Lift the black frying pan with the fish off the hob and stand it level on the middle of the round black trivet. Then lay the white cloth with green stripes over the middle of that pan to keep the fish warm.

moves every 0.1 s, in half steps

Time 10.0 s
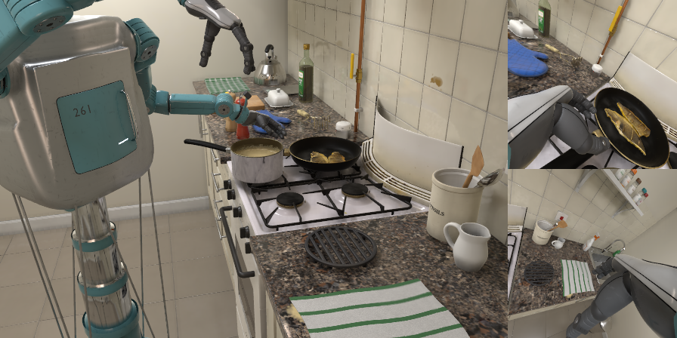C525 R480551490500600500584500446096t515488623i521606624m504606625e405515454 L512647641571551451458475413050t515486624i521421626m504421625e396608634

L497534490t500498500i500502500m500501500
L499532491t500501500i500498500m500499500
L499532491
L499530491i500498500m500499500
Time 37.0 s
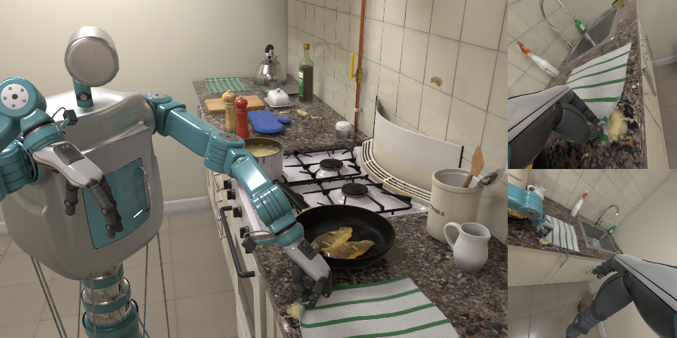C525 R424601422500600500584500446096t515488623i521606624m504606625e353595404 L521669446501600500417501556000t515465625i517449625m507456574e473616528

hold
Lt500496499i500501499
Lt502483494i503515493m500500498
L500508500t504471488i506526486m500500497
Lt505465483i507532481m500500497
Lm500500497
Li507532480m500500497
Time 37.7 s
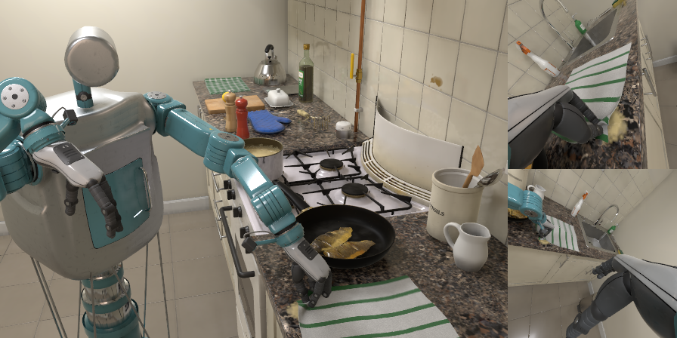C525 R424601422500600500584500446096t515488623i521606624m504606625e353595404 L521669446501600500417501556000t515464624i517450625m507456571e473616527

Lt505465482i507533480m500500497
Lm500500497
Lm500500497
Lt505464482i507533480m500500497
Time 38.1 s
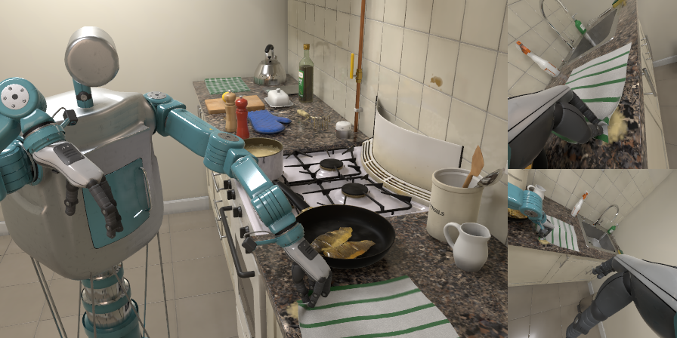C525 R424601422500600500584500446096t515488623i521606624m504606625e353595404 L521669446501600500417501556000t515464624i517451625m507456567e473616527

Lm500500497
Lm500500497
Lm500499498
hold
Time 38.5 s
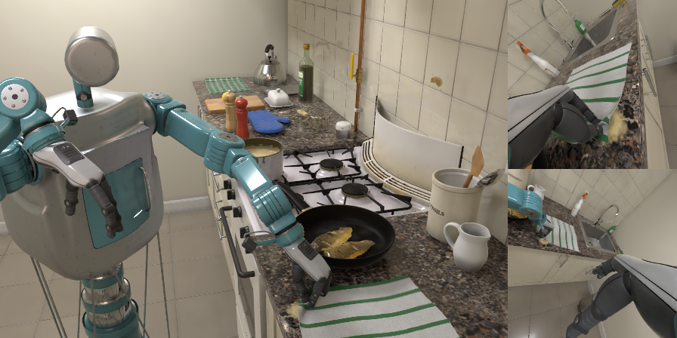C525 R424601422500600500584500446096t515488623i521606624m504606625e353595404 L521669446501600500417501556000t515464624i517451625m507455563e473616527

L501504503
L500488504
L502470507e519480512
L502456507e520472514
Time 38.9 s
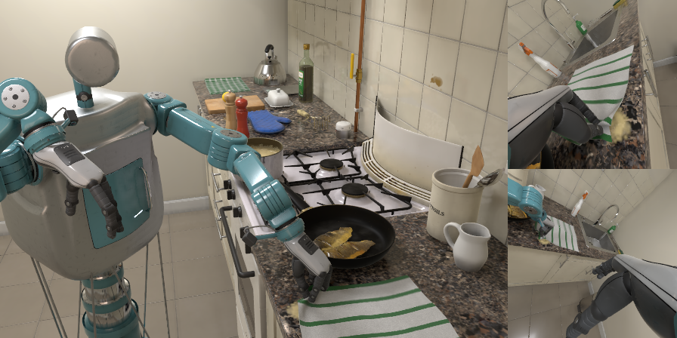C525 R424601421500600500584500446096t515488623i521606624m504606625e353595404 L521665447501600500417501556000t515464624i517451625m507455563e475614529

L500454511e521470513
L503452514501498503500e519474518
L505448519e522474521
L508442524
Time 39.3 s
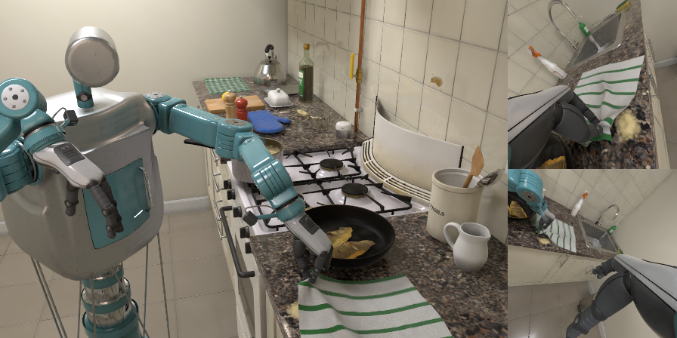C525 R424601421500600500584500446096t515488623i521606624m504606625e353595404 L522655450500600500417500556000t515464624i517451625m507455563e479609533

L509438527
L506448524
L504466517
L503484508
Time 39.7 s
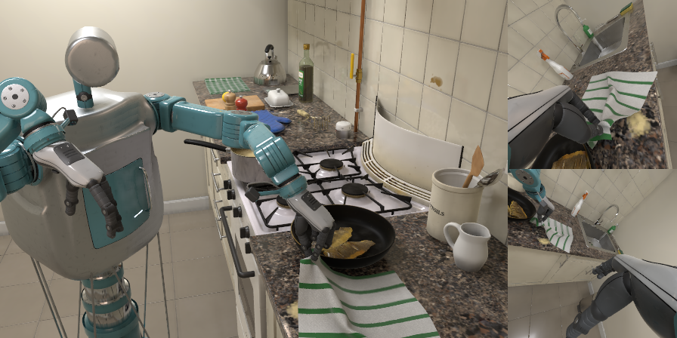C525 R424601421500600500584500446096t515488623i521606624m504606625e353595404 L523645455500600500417500556000t515464624i517451625m507455563e483604538

hold
hold
L500500500
hold
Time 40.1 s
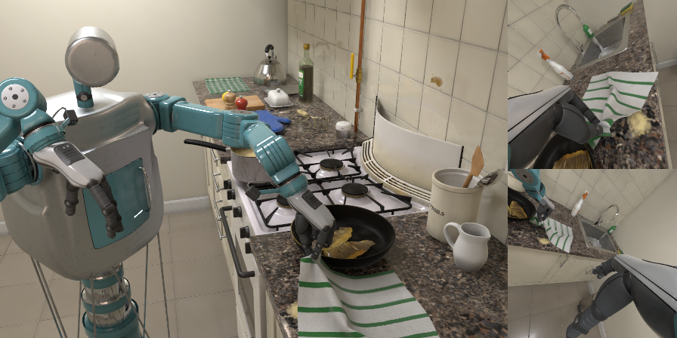C525 R424601421500600500584500446096t515488623i521606624m504606625e353595404 L523645455500600500417500556000t515464624i517451625m507455563e483604539

hold
hold
L511496521500506500500
L521490545500512500500
L529488563500516500500
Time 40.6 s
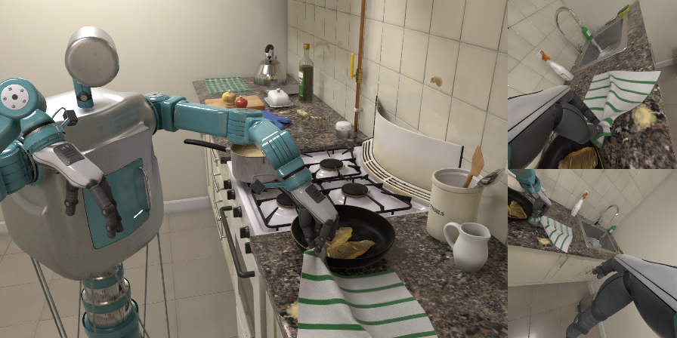C525 R424601421500600500584500446096t515488623i521606624m504606625e353595404 L526643461500600500420500560000t515464624i517451625m507455563e486604544

L534486567500520500500
L536484568500520500500e528496571
L536480568499520502500
L540474563499522502500
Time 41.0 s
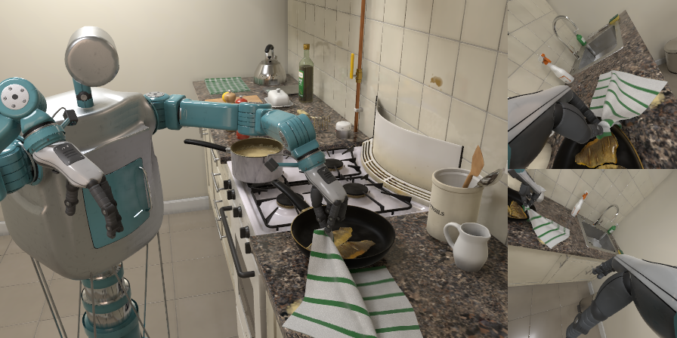C525 R424601421500600500584500446096t515488623i521606624m504606625e353595404 L533640473500600500428500570000t515464624i517451625m507455563e492604559

L544470558502522501500
L548464553502524501500
L547462551501524503500
L540468557501524503500
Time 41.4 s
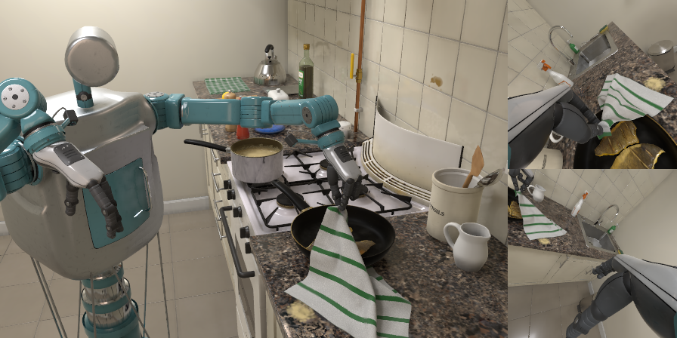C525 R424601421500600500584500446096t515488623i521606624m504606625e353595404 L543633485499600501442499581000t515464624i517451625m507455563e494602565

L531476564501522503500
L516492573501518503500
L502504578502516505500
L491512578502514505500e505510571
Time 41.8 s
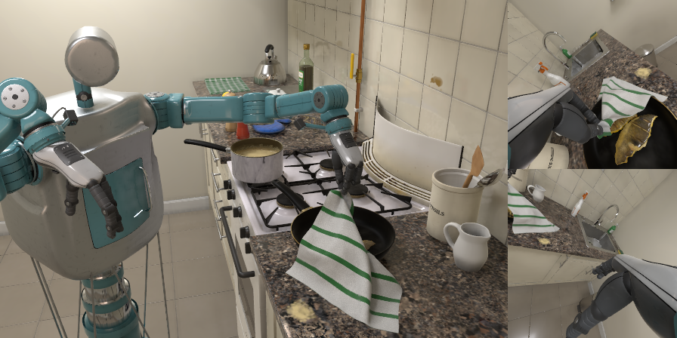C525 R424601422500600500584500446096t515488623i521606624m504606625e353595404 L546631502497600502455497589000t515464624i517451625m507455563e495602575

L488514575502512505500
L490516575502512505500
L490518575504512506500
L493524572504512506500
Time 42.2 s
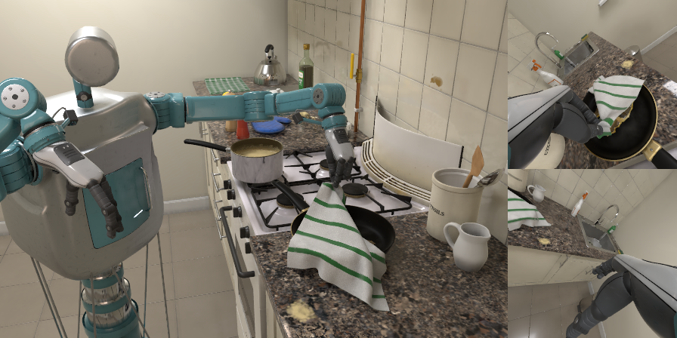C525 R424601421500600500584500446096t515488623i521606624m504606625e353595404 L544635518494600504463494593000t515464624i517451625m507455563e495605589

L499530568502512505500
L506540561502510507500
L510546551502508507500
L511546543502508505500
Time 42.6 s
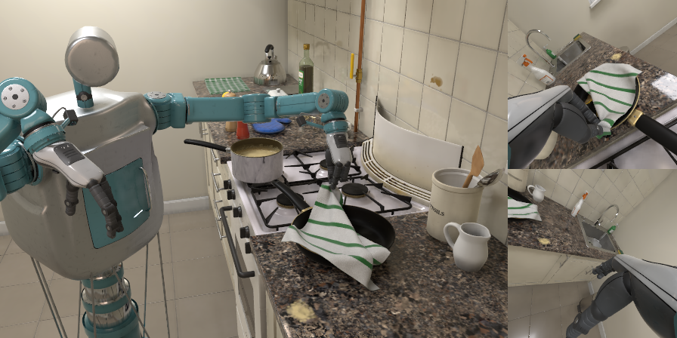C525 R424601421500600500584500446096t515488623i521606624m504606625e353595404 L545643531490599506470491595000t515464624i517451625m507455563e493609597

L510546536503506503500
L508542529503504503500
L506536522
L505520510
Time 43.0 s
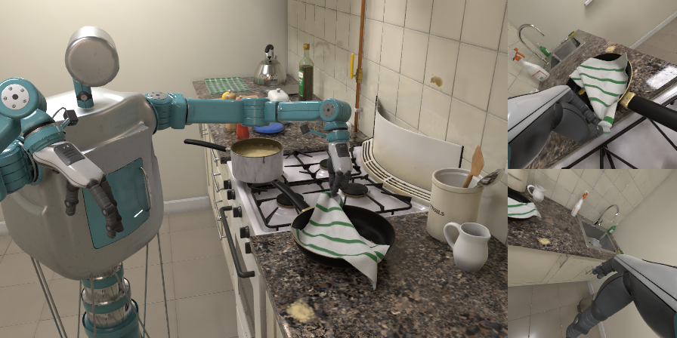C525 R424601421500600500584500446096t515488623i521606624m504606625e353595404 L546651536489599508473489596000t515464624i517451625m507455563e493612599

L501506503
hold
hold
hold
R516506513504502495500e503500499 L498484493498498499500
